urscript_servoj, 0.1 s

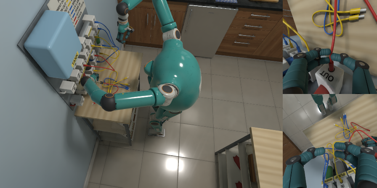R joints 150 72 -105 111 135 -86 -4, 350 -151 1203, 1 5 -100, 42 91 5, 20, tips 0 -19 130, 12 18 131, -12 18 131. L joints 110 53 -110 84 -35 40 110, 549 59 964, 7 -57 -82, 10 82 -57, 0, tips 0 10 129, 12 -6 131, -12 -6 130. Torso joints 473. Base. Camera 94 749 2109, 7 -48 -88, -99 -15 0
servoj([2.6142, 1.2495, -1.8333, 1.9403, 2.3505, -1.5056, -0.0635]) # right
rq_move(214) # right
set_thumb([0.000, -0.019, 0.130]) # right
set_index([0.012, 0.018, 0.131]) # right
set_middle([-0.012, 0.018, 0.131]) # right
servoj([1.9256, 0.9254, -1.9177, 1.4743, -0.6116, 0.7035, 1.9157]) # left
rq_move(255) # left
set_thumb([0.000, 0.010, 0.129]) # left
set_index([0.012, -0.006, 0.131]) # left
set_middle([-0.012, -0.006, 0.130]) # left
set_torso([0.473])
set_base([0.000, 0.000, 0.0000])

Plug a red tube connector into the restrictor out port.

servoj([2.6151, 1.2499, -1.8331, 1.9410, 2.3507, -1.5059, -0.0628]) # right
set_thumb([0.000, -0.020, 0.130]) # right
servoj([1.9338, 0.9406, -1.9255, 1.5047, -0.6187, 0.6882, 1.9268]) # left
set_thumb([0.000, 0.005, 0.126]) # left
set_index([0.012, -0.001, 0.128]) # left
set_middle([-0.012, -0.001, 0.128]) # left
set_base([0.000, 0.000, -0.0001])
